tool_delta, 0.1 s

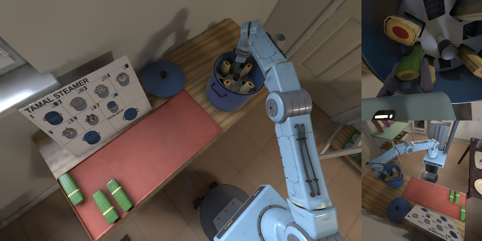R 330 658 559, 9 100 2, -20 3 -98, 42. Base. Camera 1655, 8 93 37, 100 -8 0

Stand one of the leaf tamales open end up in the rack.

R500499505500500500490 B500500500
